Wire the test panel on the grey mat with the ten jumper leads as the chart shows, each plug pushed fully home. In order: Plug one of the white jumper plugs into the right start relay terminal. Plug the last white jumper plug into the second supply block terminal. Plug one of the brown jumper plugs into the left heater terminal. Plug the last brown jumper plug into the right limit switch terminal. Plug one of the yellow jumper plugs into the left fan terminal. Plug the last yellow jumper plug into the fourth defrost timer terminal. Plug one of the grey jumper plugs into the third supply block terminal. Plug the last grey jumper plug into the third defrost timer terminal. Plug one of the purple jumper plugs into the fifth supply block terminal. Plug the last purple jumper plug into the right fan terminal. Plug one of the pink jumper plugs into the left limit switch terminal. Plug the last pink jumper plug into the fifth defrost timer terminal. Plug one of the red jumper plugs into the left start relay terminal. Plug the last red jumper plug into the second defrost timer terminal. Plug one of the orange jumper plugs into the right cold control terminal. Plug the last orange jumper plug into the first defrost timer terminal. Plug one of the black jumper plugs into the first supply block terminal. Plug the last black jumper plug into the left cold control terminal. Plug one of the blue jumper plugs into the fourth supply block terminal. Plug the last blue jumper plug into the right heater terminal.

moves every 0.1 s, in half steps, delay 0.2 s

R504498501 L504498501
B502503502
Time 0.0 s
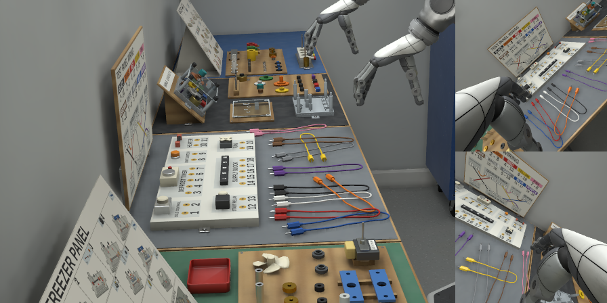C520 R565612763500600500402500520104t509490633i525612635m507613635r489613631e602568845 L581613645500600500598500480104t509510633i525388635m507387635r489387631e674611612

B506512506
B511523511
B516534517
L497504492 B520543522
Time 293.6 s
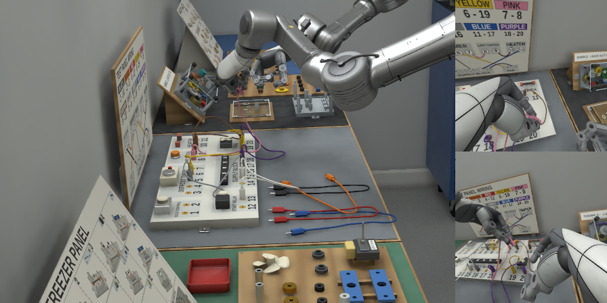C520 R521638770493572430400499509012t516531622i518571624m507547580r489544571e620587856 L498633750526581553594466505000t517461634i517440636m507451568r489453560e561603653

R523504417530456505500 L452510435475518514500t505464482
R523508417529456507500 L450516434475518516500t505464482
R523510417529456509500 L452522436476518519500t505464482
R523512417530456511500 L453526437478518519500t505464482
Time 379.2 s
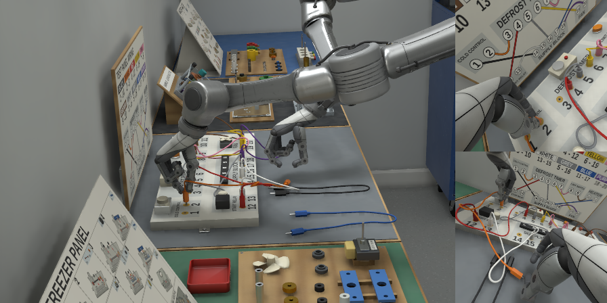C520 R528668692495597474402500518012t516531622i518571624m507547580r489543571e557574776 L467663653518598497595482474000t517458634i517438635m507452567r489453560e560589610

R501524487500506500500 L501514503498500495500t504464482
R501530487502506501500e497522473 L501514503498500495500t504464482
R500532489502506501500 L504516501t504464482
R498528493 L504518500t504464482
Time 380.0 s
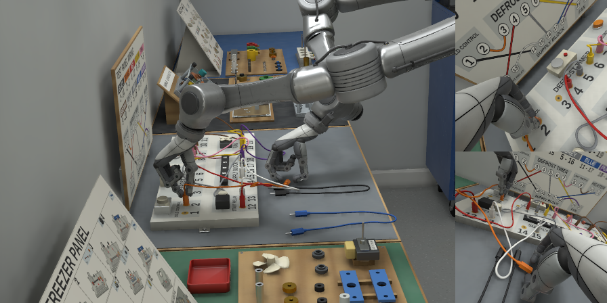C520 R528677689494597476403500523012t516531622i518571624m507547580r489543571e557581770 L466665653521598496594479474000t517458634i517439635m507452567r489453560e559590615

Lt504464482
Lt504464482
Lt504464482
Rt500502500i500498500 Lt504465482
Rt501505500i501495500 L504506501t503474489i505525488m500500502r500502502
Re503512508 L504500501t500494497i501507497m500501505r500501505
Rt501505500i501495500e506522511 L504498501t498508500i499493500m500501510r500504508
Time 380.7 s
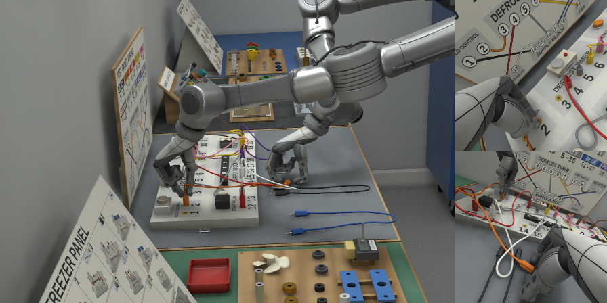C520 R528678689494597475403500523012t516531622i518571624m507547580r489543571e557583770 L466665653521598496594479474000t517458634i517439635m507452567r489453560e559590615

Rt501505500i500495500 Lt498510500i499491500m500501506r500503508
Rt501505500i500495500 L507494505t498510501i499491501m500500503r500501506
Rt500501500i500495500 L508488507t499506500i499496500m500500502
Rt500503499i500497499 L508478514t500501500
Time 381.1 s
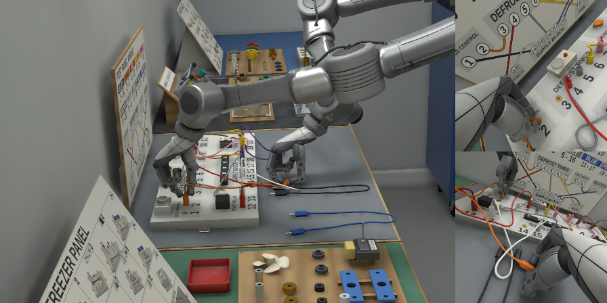C520 R527678689494597476403500523003t517537622i519565624m507547580r489543571e558585772 L466665653522598496594478474005t516465634i517434635m507453576r489457568e559590615

R504502500t500507497i501493496m500500497r500500497 L510470523t500499500i500501500m500500502
Rt501510496i502491495 L513456533m499500502
Rt501509497m500500496r500500497 L514442537t500499500m499500502
Rt501509497m500500497r500500497 L509426527m500500502e492460503
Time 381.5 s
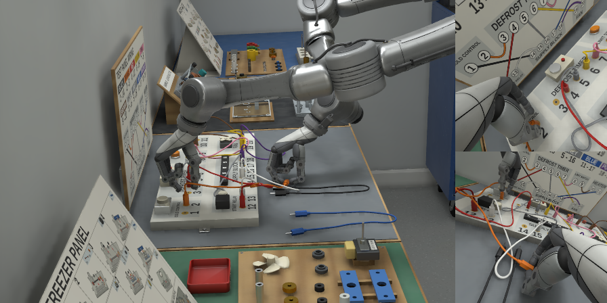C520 R527678689494597476403500523001t518538622i519564624m507547579r489543570e558585772 L467661656521598496594479474012t515470634i516430635m507453578r489456571e559588613

Rt500506498i501494498m500500497r500500497 L507422509e493452497
Rt500503499i500497499m500500497r500500497 L504426501e494460500
Rm500500497r500501497 L502438501
Rt500505499i500495498m500500497 L504464501
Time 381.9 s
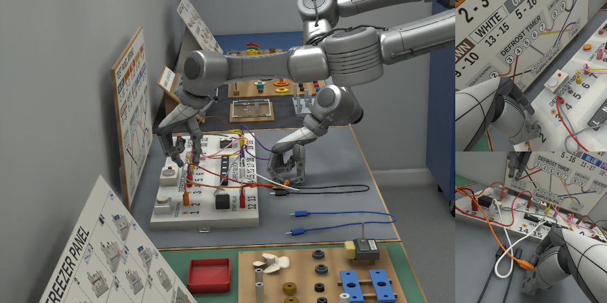C520 R527678689494597475403500523000t518539622i519563623m507547575r489543566e558585772 L469647661521598496594479474011t515469634i516430635m507453580r489456571e558579611

Rt500506498i501494497m500500497r500501498 L504486501
Rt500505498i501495498m500501497r500501498
Rt500504499i501496499
Rt500504499m500501500r500501499
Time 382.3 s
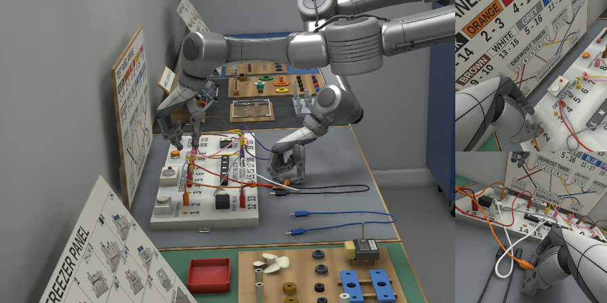C520 R528678689494597475403500523000t518539622i519564623m507547571r489544563e558585772 L469639661521598496594479474011t515469634i516430635m507453580r489456571e558575610

Rt500504499
Rt500505498i501494498 L503498499
Rt500506498i501493497m500500499
Rt500507498r500501499 L504498500
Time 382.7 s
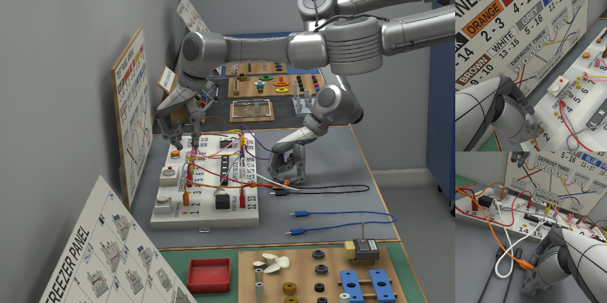C520 R528678689494597475403500523001t518539622i519564623m507548569r489546561e558585772 L469639661521598496594478474011t515469634i516430635m507453580r489456571e558575610

Rt500508497i501492496
Rt500509497i501491496m500501499
Rt500509497
R502496501t501510497 L506490500501496498500
R502490501t501513495i502488494 L514478497504492495500
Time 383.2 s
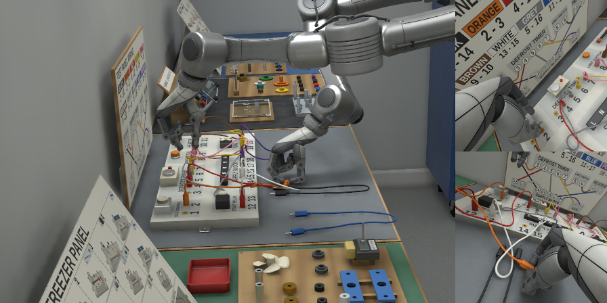C520 R527678689494597475403500523001t518539622i519563623m507548568r489547560e558585772 L469639661521598496594478474011t515469634i516430635m507453580r489456571e558575609

R502482501t501511496i502489495 L528470494511484494500
R503474499t500508497i501493497 L547470488518474488500
R503468499496498500500t500508497 L562474483524466483500
R501466503486494503500t500508497 L574478481528462483500
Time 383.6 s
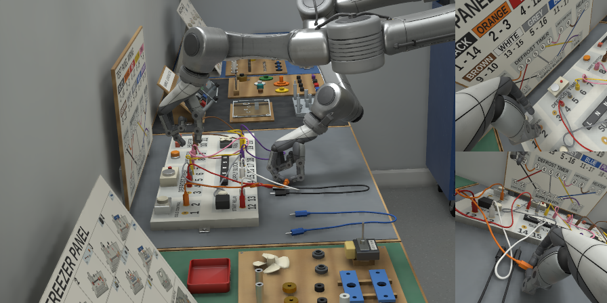C520 R527677689494597475403500523000t518540622i519562623m507549568r489547560e557584772 L471635661524597502595477479011t515469634i516430635m507453580r489456571e559573606

R501462503477492504500t500509497i501492497 L584486483532462484500e542506418
R499454502470490506500t500510496i501491496 L587492484533462487500
R498446499466488506500t500512496i502489495 L589496487535462488500
R497442497462486505500t501514494i503487493e534524578 L592500488536462490500
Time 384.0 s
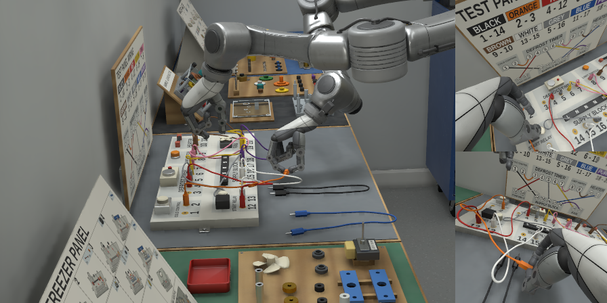C520 R527669688494594466402500519000t518540622i519562623m507549568r489547560e559582779 L487631658530591528595469500011t515469634i516430635m507453580r489456571e567573588

R495442492460484504500t501515494i503486493e542540576 L593506491536462495500
R492444486460484504500t501517493i503484492e542548563 L596512496537462499500
R490450481460486504500t501517492m500499501e542562546 L592520505536464501500
R488458476461486502500t502518492i500483490r500500501e540568530 L585528518535468505500
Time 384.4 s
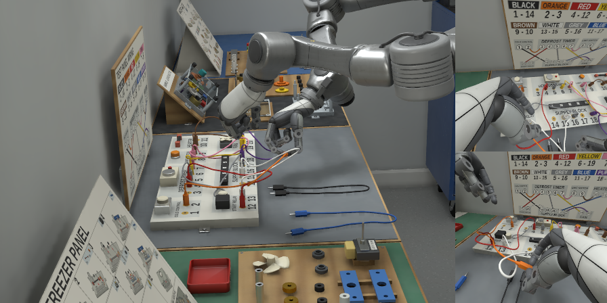C520 R526657686495582442400501509000t518541622i521562623m507549568r489547560e565586795 L506630657522579558591462518011t515469634i516430635m507453580r489456571e584578569

R488472476465488502500t502519491i496483490e531564514 L566530528529474507500
R492488476472492500500t502520491i499482490e526564499 L539528532521482506500
R496498481481494499500t503521490i503480489e522558493 L519522529514488503500
R499500491t502522490i503480488m500501499r500500499
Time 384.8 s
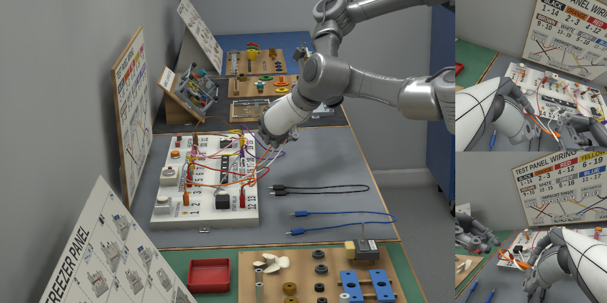C520 R524647680501564423400500499000t518541622i520561623m507548569r489547561e572597802 L522635660502563578586460530011t515469634i516430635m507453580r489456571e600591559

Rt503520491i504482490
Rt502515494i503487494
Rt501511495i502490495
Rt501512495
